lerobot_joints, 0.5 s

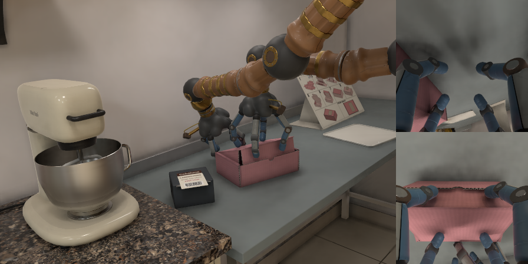R joints -76 42 76 84 -41 -91 -28, 628 73 972, 6 -2 -100, 88 48 4, 125, tips 0 -72 179, 70 -1 179, -3 72 178, -71 2 178. L joints -1 42 -11 39 38 -77 -162, 811 37 917, 1 -50 -87, 96 25 -14, 81, tips 0 50 179, 49 0 179, 1 -51 179, -49 0 179. Torso joints 605. Base. Camera -86 955 1351, 73 -63 -27, -67 -74 -8
{"right_j1.pos": -76.0, "right_j2.pos": 41.7, "right_j3.pos": 76.1, "right_j4.pos": 83.9, "right_j5.pos": -41.3, "right_j6.pos": -90.9, "right_j7.pos": -28.2, "right_grip.pos": 64, "right_thumb_x.pos": 0.0, "right_thumb_y.pos": -72.4, "right_thumb_z.pos": 179.3, "right_index_x.pos": 70.3, "right_index_y.pos": -1.2, "right_index_z.pos": 179.2, "right_middle_x.pos": -3.0, "right_middle_y.pos": 71.7, "right_middle_z.pos": 178.5, "right_ring_x.pos": -71.3, "right_ring_y.pos": 2.2, "right_ring_z.pos": 178.3, "left_j1.pos": -1.0, "left_j2.pos": 41.7, "left_j3.pos": -11.0, "left_j4.pos": 39.0, "left_j5.pos": 37.7, "left_j6.pos": -77.0, "left_j7.pos": -161.7, "left_grip.pos": 41, "left_thumb_x.pos": 0.0, "left_thumb_y.pos": 49.5, "left_thumb_z.pos": 178.7, "left_index_x.pos": 49.3, "left_index_y.pos": 0.3, "left_index_z.pos": 178.8, "left_middle_x.pos": 0.7, "left_middle_y.pos": -50.6, "left_middle_z.pos": 179.1, "left_ring_x.pos": -49.3, "left_ring_y.pos": 0.1, "left_ring_z.pos": 178.5, "t1.pos": 605.3, "forward.pos": 0.0, "left.pos": 0.0, "turn_left.pos": 0.0}

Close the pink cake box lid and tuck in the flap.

{"right_j1.pos": -67.5, "right_j2.pos": 46.2, "right_j3.pos": 75.4, "right_j4.pos": 76.0, "right_j5.pos": -42.2, "right_j6.pos": -98.1, "right_j7.pos": -30.8, "right_grip.pos": 74, "right_thumb_x.pos": 0.0, "right_thumb_y.pos": -79.4, "right_thumb_z.pos": 179.3, "right_index_x.pos": 79.4, "right_index_y.pos": -0.2, "right_index_z.pos": 179.3, "right_middle_x.pos": 1.5, "right_middle_y.pos": 84.8, "right_middle_z.pos": 179.3, "right_ring_x.pos": -83.8, "right_ring_y.pos": -1.1, "right_ring_z.pos": 179.3, "left_j1.pos": -1.0, "left_j2.pos": 41.7, "left_j3.pos": -11.0, "left_j4.pos": 39.0, "left_j5.pos": 37.7, "left_j6.pos": -77.0, "left_j7.pos": -161.7, "left_grip.pos": 41, "left_thumb_x.pos": 0.0, "left_thumb_y.pos": 49.4, "left_thumb_z.pos": 178.7, "left_index_x.pos": 49.3, "left_index_y.pos": 0.3, "left_index_z.pos": 178.8, "left_middle_x.pos": 0.3, "left_middle_y.pos": -49.7, "left_middle_z.pos": 179.1, "left_ring_x.pos": -48.9, "left_ring_y.pos": 0.1, "left_ring_z.pos": 178.5, "t1.pos": 605.1, "forward.pos": 0.0, "left.pos": 0.0, "turn_left.pos": 0.0}
